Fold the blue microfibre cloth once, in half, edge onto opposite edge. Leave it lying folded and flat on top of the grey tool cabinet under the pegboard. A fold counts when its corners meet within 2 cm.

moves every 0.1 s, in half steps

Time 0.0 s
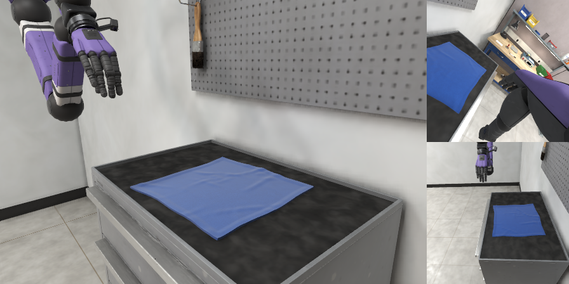C516 R438518421500600500563500422093t515490622i521603619m504605623r487605619l472601598e385535476

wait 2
Ri501500500r500493502l500498501
Ri502500500m501500500r500464501l501481507
Rm502500500r501441485l504457503
Ri502500500m502500500r503437465l509439482
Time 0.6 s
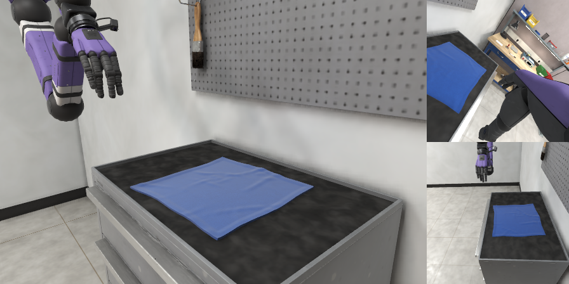C516 R438518421500600500563500422093t515490622i523603619m505605623r487573621l472583605e385535476

Rr505459461l509450468
Rr503483470
Rr501497490l503491483
Rr500499497l502498494
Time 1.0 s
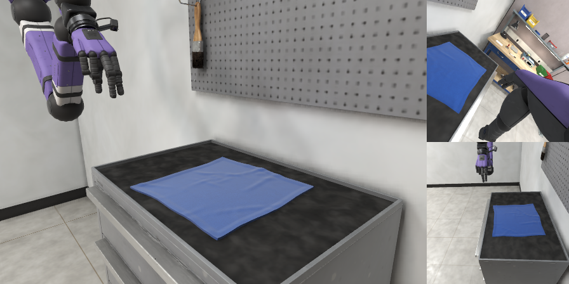C516 R438518421500600500563500422093t515490622i524603619m506605623r491532581l481533574e385535476

Rr500499497 B505500500
Rr500499496l501500498 B517500500
B532500500
B546500500
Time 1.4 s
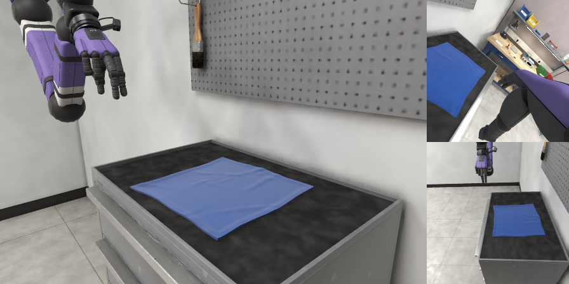C516 R442518416500600500563500422093t515490622i524603619m506605623r491532579l482532571e389535471

B554500500
B556499500
B551499499
B542500499
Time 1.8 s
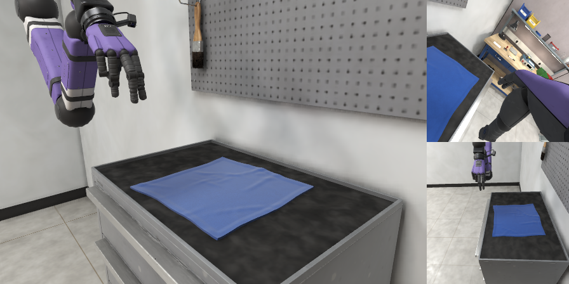C516 R456517398500600500563500422093t515490622i524603619m506605623r491532579l482532570e403535453

B528500500
B512500500
hold
hold
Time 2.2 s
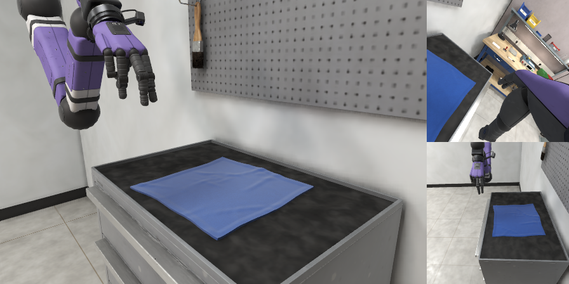C516 R461518392500600500563500422093t515490622i524603619m506605623r491532579l482532570e408534447

hold
hold
hold
R514502492499500493500t500504500i500497501m500496500
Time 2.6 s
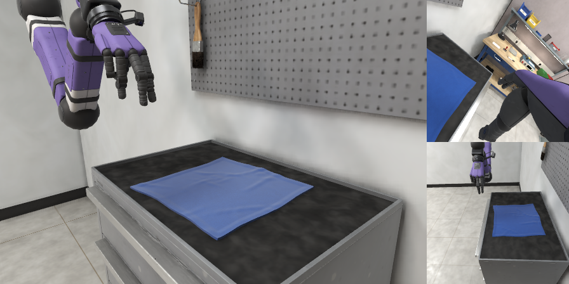C516 R461518392501600500563499422093t515490622i524603619m506605623r491532579l482532570e408535448

R531508484497500486500t500512500i500490503m500488500
R551526476498502480500t500512500m500488500
R566542467498504477500t500511500i500492502m500488500
R570556466498506480500t500512500i500489502m500488500
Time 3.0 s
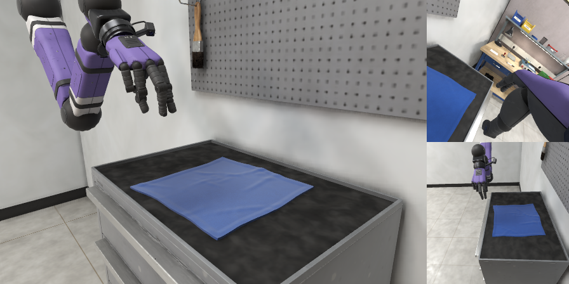C516 R473524386515599498561490421074t515503622i524593622m506591623r491532579l482532570e408536450

R566566467499506487500t500511500i500489501m500488500
R560574470500508492500t500509500i500487501m500488500
R559578471501508496500t500506500i500490500m500495500
R556582474500508500500t500505500i500493500m500495500
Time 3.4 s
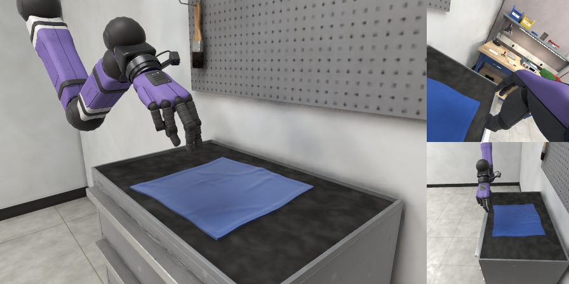C516 R486540380519598499556488418050t515514622i524579623m506579623r491532579l482532570e410537453

R553582474501508504500t500505500i500499500m500496500
R549586475501510510500t500501500i500497500m500499500
R547586474501510513500t500506498i499493499m500493498r500499497l500500499
R546584478504508518500t500499500i500498500m500499500r500500499l500500501
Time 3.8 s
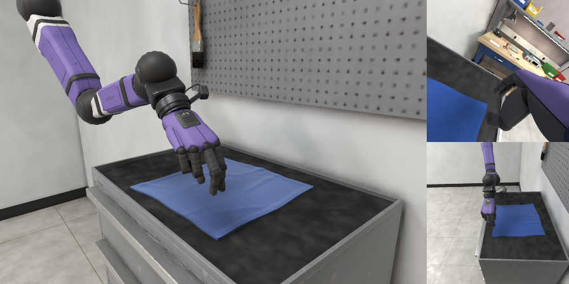C516 R496558375511599500551494414040t515519622i524573623m506574622r491531578l482532570e417533454

R543578478505506523500t500502500i500498500m500498500l500500501
R536556485504504518500i500503500m500502501
R520534492504502513500
R506516497503502509500
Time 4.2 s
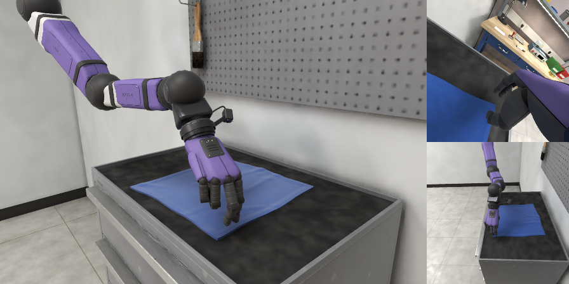C516 R501568373499600504549503413041t515519622i524575623m506575623r491532578l482532570e426522450

hold
hold
R500500500
R500502500
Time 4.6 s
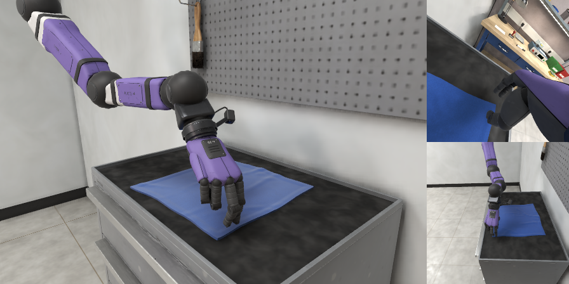C516 R502569373498600504549504413041t515519622i524576623m506575623r491532578l482532571e428521449

R500516500
R500530500
R500532500
R501526499
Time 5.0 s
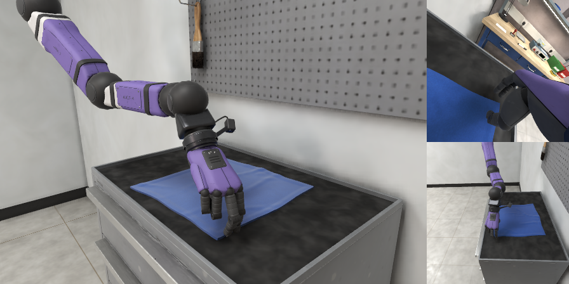C516 R502574373498600504549504413041t515519622i524576623m506575623r491532578l482532571e427522449

R501520499
R500514500
R500508500
hold
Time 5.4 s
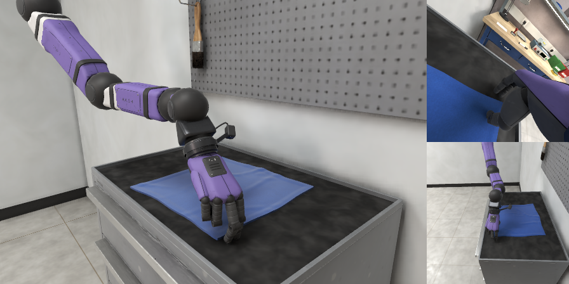C516 R502577372498600504549504413041t515519622i524576623m506575623r491532578l482532571e427522449

hold
hold
R500504500
R500508500
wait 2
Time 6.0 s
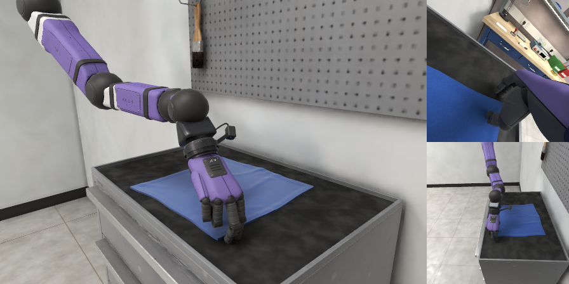C516 R502577372498600503549504413041t515519622i524576623m506574623r491532578l482532571e427522449

Rm501502500
Rt499501500
Rt500505500i500497500m501497500
R496504504i500496500
R494504506t500505500i500496500
R496506507t500505500i500496500m499496500
R496506507t500504500i500496500m499496500
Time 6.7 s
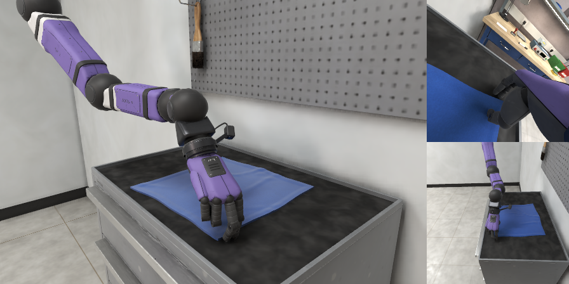C516 R501577373498600504549504413033t515523622i523571623m507571623r491532578l482532571e426523450

R496504507t500504500i500496500m500496500
R496504507t500504500i500496500m500496500
R496506507t500504500i500496500m500496500
R494506508t500504500i500496500m500496500
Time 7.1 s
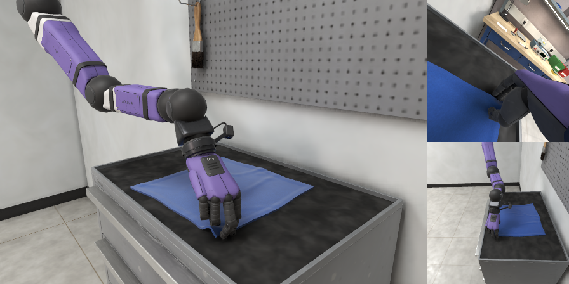C516 R501577374498600504549504413023t515528622i523566623m506566623r491532578l482532571e426524451

R494504508t500504500i500496500m500496500
R496504507t500503500i500495499m500496500
R496506507t499503500i500495499m500496500
R496504507t500503500m500496500
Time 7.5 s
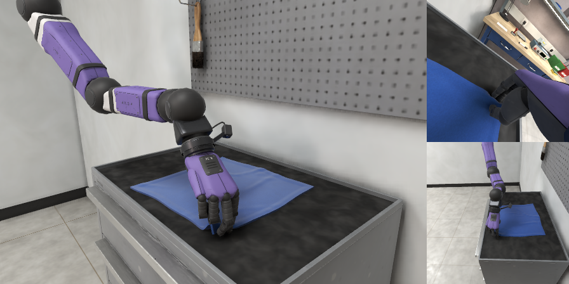C516 R500577375498600504549504413013t515533621i523561622m506561623r491532578l482532571e425525452

R496504507i500499500m500496500
R496504507t500502501m500496500
Rt500502501m500496500
Rt500502501i500499500m500495500
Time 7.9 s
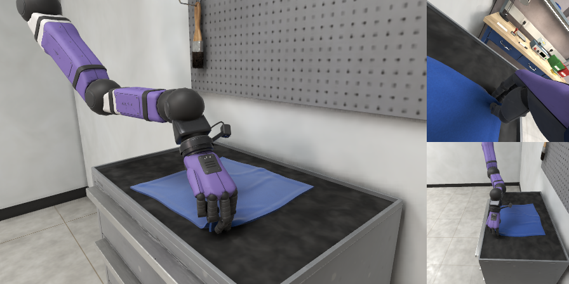C516 R500577376498600503549504413007t515537621i524560622m506557623r491532578l482532571e424526453

Rt500503501i500498500m500495500
Rt500504500i500503500m500494499
R497500503t500505500m500493499
R496492504t500501500m500492499
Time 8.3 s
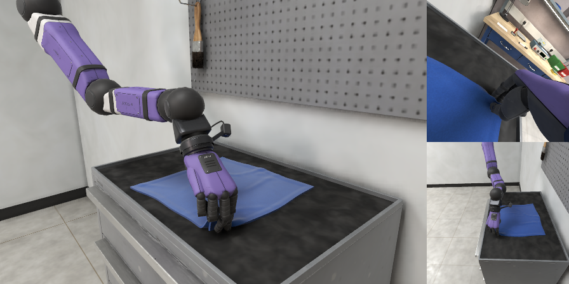C516 R500576376498600504549504413006t515538623i524562623m507555624r491532578l482532571e425526453

R494482506t500503499i500498500m499496498
R496474507t500509497i500494499m499493497r500499498l501500499
R496472507t501515494i499492498m499492495r500499496l501499496
R496476510t502516494i499493498m499490495l502499496
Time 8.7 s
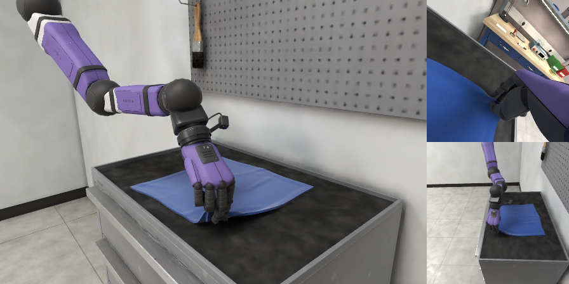C516 R499572378498600504549504413003t515538623i524558622m507554625r491531577l482532569e425527454

Rr500499496l502499496
R500496503r500499496l502500496
Rr500499496l501499496
Rr500499496l501499496
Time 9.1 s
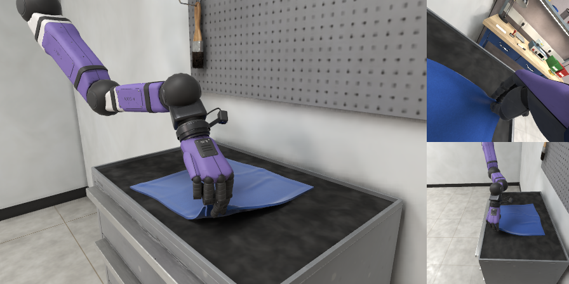C516 R498570379498600504549504413002t515539623i523557622m507555625r492530573l484531564e425527454

Rr500499496l500499496
R499498501499500499500r500499496
R500484508493496496500r500499496l500500498
R503468517486492491500r500499496l501501498
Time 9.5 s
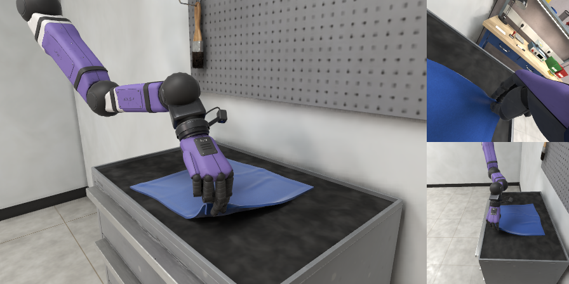C516 R498569379499600503549503413002t515539623i523557622m507555625r492529569l483530560e424528455

R505448526480488488500r500500496
R505438531475486485500r500500496l500501498
R505434537475484483500
R502436537473484481500r500500497
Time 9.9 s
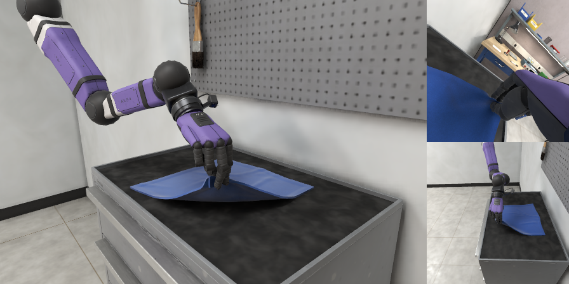C516 R500556385511598486557482420002t515539622i523557622m507555625r492529565l483531557e419536463

R498434538473486481500r500500497
R495434544476486481500
R491434548481484483500
R485434551486482486500
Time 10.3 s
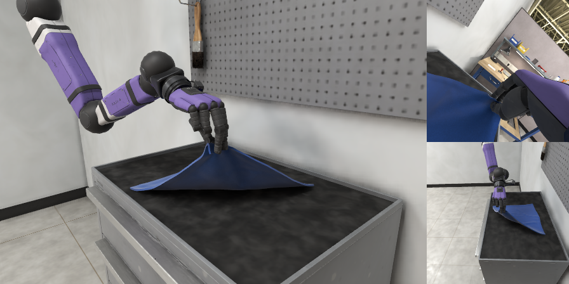C516 R499544392524593472561463430002t515540622i523558622m507555625r492528564l483531556e410543470

R471436556493478493500
R459444556497478497500
R460470539500482500500
R467498518501488501500
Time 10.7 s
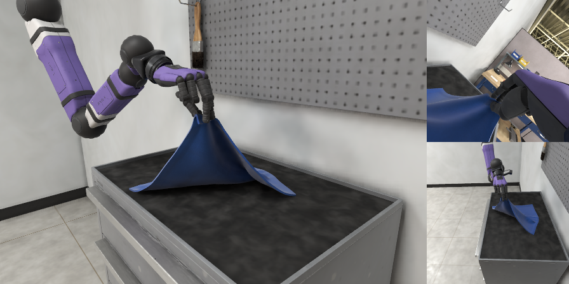C516 R492531404534590471569456443002t516540622i523558622m507555625r492528564l483531556e402548472

R472512505503490500500
R474514508501490499500
R474516508501490499500
R473522509503490500500
